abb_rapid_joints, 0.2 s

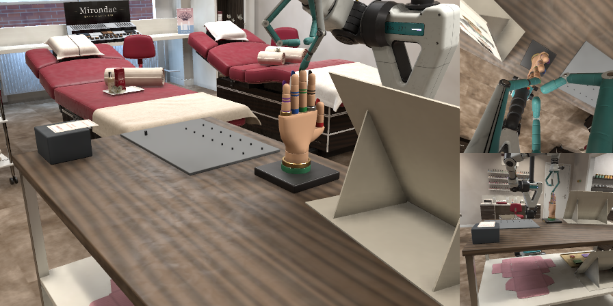R joints 127 16 -101 77 -60 95 -27, 524 42 1117, 0 1 -100, -6 -100 -1, 10, tips 0 3 199, 13 8 146, -14 8 146. Torso joints 278. Base. Camera 1302 761 1285, -59 -74 -33, -78 63 -2
MoveAbsJ [127.3,16.5,-100.9,77.4,-60.2,95.1,-26.9], vmax, fine, tool0;
g_MoveTo 9.9;
Set_thumb [0.0,2.9,198.7];
Set_index [13.2,7.9,145.8];
Set_middle [-13.6,7.8,145.8];
Set_torso [278.2];
Set_base [0.0,0.0,0.0];

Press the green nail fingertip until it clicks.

MoveAbsJ [126.8,16.6,-101.2,77.6,-60.6,94.8,-26.9], vmax, fine, tool0;
g_MoveTo 10.4;
Set_thumb [0.0,-3.7,201.0];
Set_index [13.2,8.1,145.6];
Set_middle [-13.7,7.9,145.7];
Set_base [-0.1,0.0,0.0];
